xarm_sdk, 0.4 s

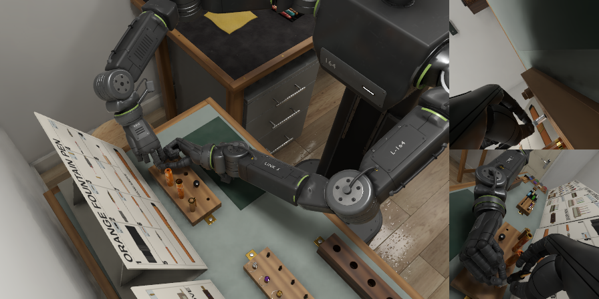R 569 -198 104, -6 -1 -100, 8 100 -2, 20, tips 13 23 105, 20 56 106, 6 56 105, -8 34 55, -18 33 49. L 556 -196 54, 94 -25 -24, 26 97 0, 0, tips 14 -35 103, 14 -45 104, 6 -37 58, -8 -34 51, -18 -34 46. Base. Camera 791 344 917, -37 -45 -81, -78 63 0
right.set_servo_cartesian([569.3, -198.3, 104.0, -179.0, -3.3, 175.3])
right.set_gripper_position(212)
right.move_thumb(12.8, 23.1, 104.5)
right.move_index(20.3, 55.7, 105.8)
right.move_middle(5.6, 56.0, 104.8)
right.move_ring(-8.1, 33.7, 55.1)
right.move_little(-18.2, 32.9, 49.5)
left.set_servo_cartesian([556.2, -195.7, 54.0, 178.9, 75.9, 164.0])
left.set_gripper_position(0)
left.move_thumb(13.5, -35.4, 103.3)
left.move_index(14.5, -44.5, 103.9)
left.move_middle(5.8, -36.8, 57.8)
left.move_ring(-8.0, -34.1, 51.2)
left.move_little(-18.1, -34.1, 46.5)
base.move(0.0, 0.0, 0.0)

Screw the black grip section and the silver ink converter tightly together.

right.set_servo_cartesian([569.3, -197.7, 103.5, -179.2, -3.5, 176.1])
right.set_gripper_position(179)
right.move_thumb(12.8, 26.1, 104.5)
right.move_index(20.3, 51.2, 104.8)
right.move_middle(5.6, 54.0, 104.8)
right.move_ring(-8.1, 33.7, 55.2)
right.move_little(-18.2, 32.9, 49.6)
left.set_servo_cartesian([557.5, -195.8, 53.9, 178.6, 76.0, 163.8])
left.move_thumb(13.8, -38.5, 102.0)
left.move_index(14.8, -40.7, 102.6)
left.move_middle(5.8, -36.8, 57.0)
left.move_ring(-8.0, -34.1, 51.0)
left.move_little(-18.0, -34.1, 46.5)
